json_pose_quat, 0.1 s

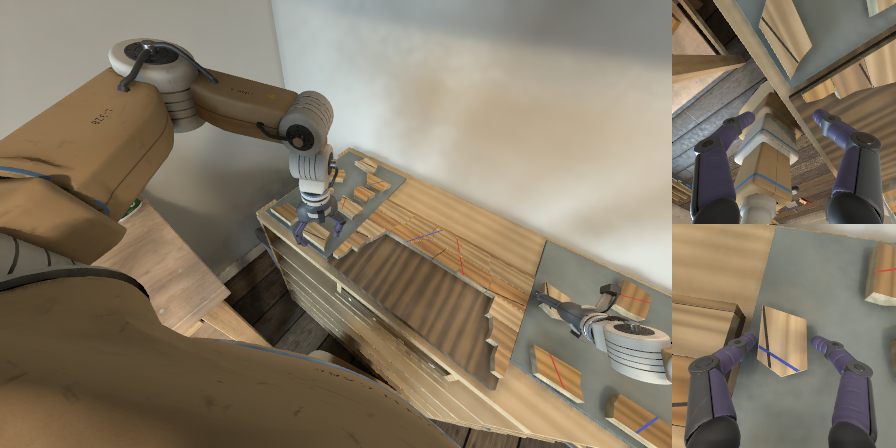R 514 -390 31, 69 -10 -72, -13 -99 0, 65, tips 0 -41 146, 0 40 147. L 374 217 127, 1 0 -100, 71 -71 1, 69, tips 0 43 146, 0 -43 147. Base. Camera 86 32 603, 57 27 -78, 43 -90 0
{"right": {"position": [0.514, -0.390, 0.031], "rotation": [0.027, 0.925, -0.061, 0.373], "gripper": 0.065, "thumb": [0.000, -0.041, 0.146], "index": [0.000, 0.040, 0.147]}, "left": {"position": [0.374, 0.217, 0.127], "rotation": [0.002, 0.924, 0.382, 0.002], "gripper": 0.069, "thumb": [0.000, 0.043, 0.146], "index": [0.000, -0.043, 0.147]}, "base": [0.000, 0.000, 0.000]}

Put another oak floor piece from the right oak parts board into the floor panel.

{"right": {"position": [0.514, -0.390, 0.026], "rotation": [0.026, 0.925, -0.061, 0.374], "index": [0.000, 0.041, 0.147]}, "left": {"gripper": 0.068, "thumb": [0.000, 0.043, 0.145]}}
